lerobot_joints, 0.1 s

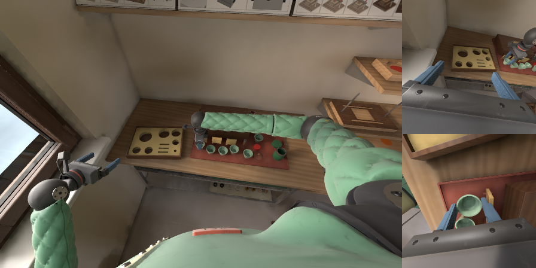R joints 49 39 -81 101 56 -80 -13, 668 -134 60, 0 0 -100, 97 -25 0, 55. L joints -20 12 15 141 43 -67 -23, 533 295 286, 78 -37 -51, -43 -90 0, 110. Torso joints 914. Base. Head -13 52. Camera 133 -17 865, 59 -14 -79, -22 -97 0
{"right_j1.pos": 49.5, "right_j2.pos": 38.8, "right_j3.pos": -80.6, "right_j4.pos": 101.2, "right_j5.pos": 55.7, "right_j6.pos": -80.0, "right_j7.pos": -12.8, "right_grip.pos": 50, "left_j1.pos": -20.0, "left_j2.pos": 11.9, "left_j3.pos": 14.7, "left_j4.pos": 140.9, "left_j5.pos": 42.8, "left_j6.pos": -66.9, "left_j7.pos": -23.3, "left_grip.pos": 100, "t1.pos": 913.6, "forward.pos": 0.0, "left.pos": 0.0, "turn_left.pos": 0.0, "pan.pos": -12.9, "tilt.pos": 52.1}

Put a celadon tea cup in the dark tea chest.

{"right_j1.pos": 51.0, "right_j2.pos": 39.2, "right_j3.pos": -79.8, "right_j4.pos": 103.5, "right_j5.pos": 57.1, "right_j6.pos": -82.3, "right_j7.pos": -11.7, "right_grip.pos": 47, "left_j1.pos": -20.1, "left_j2.pos": 11.8, "left_j3.pos": 14.8, "left_j4.pos": 140.9, "left_j5.pos": 42.8, "left_j6.pos": -66.8, "left_j7.pos": -23.4, "left_grip.pos": 100, "t1.pos": 914.1, "forward.pos": 0.0, "left.pos": 0.0, "turn_left.pos": 0.0, "pan.pos": -12.8, "tilt.pos": 52.0}
